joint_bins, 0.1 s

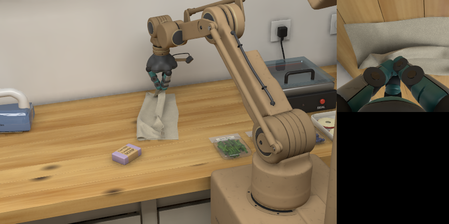R joints 79 54 111 0 90 -124, 171 -697 83, 0 0 -100, 71 71 0, 0, tips 0 -4 116, 9 5 120, -12 7 121. Torso joints 52. Camera 590 1119 885, -21 -87 -44, -97 25 -4

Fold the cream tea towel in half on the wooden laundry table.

128 128 127 128 128 128 18 128 128 128 128 128 128 128 128 128 128
